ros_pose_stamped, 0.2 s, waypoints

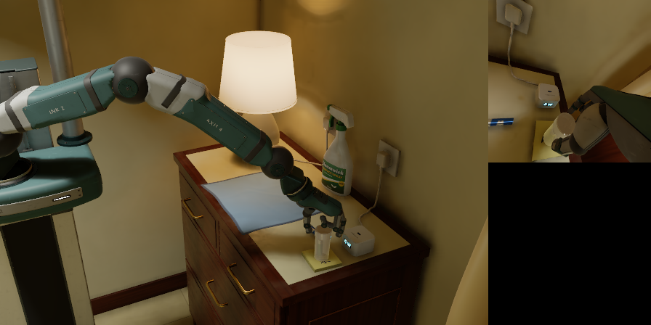R 370 676 93, -13 10 -99, 63 78 0, 37, tips 14 11 124, 15 82 126, 7 44 70. Camera 1211 74 828, -80 37 -47, 42 91 -1
pose: {position: {x: 0.3703, y: 0.6756, z: 0.0933}, orientation: {x: -0.331, y: -0.940, z: -0.027, w: 0.077}}
gripper: {position: 0.0373}
thumb: {thumb_x: 0.0144, thumb_y: 0.0109, thumb_z: 0.1244}
index: {index_x: 0.0150, index_y: 0.0824, index_z: 0.1255}
middle: {middle_x: 0.0067, middle_y: 0.0441, middle_z: 0.0698}

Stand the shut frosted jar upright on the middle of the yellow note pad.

pose: {position: {x: 0.3703, y: 0.6759, z: 0.0950}, orientation: {x: -0.331, y: -0.940, z: -0.027, w: 0.077}}
gripper: {position: 0.0393}
thumb: {thumb_x: 0.0154, thumb_y: 0.0079, thumb_z: 0.1244}
index: {index_x: 0.0150, index_y: 0.0854, index_z: 0.1255}
middle: {middle_x: 0.0067, middle_y: 0.0431, middle_z: 0.0738}
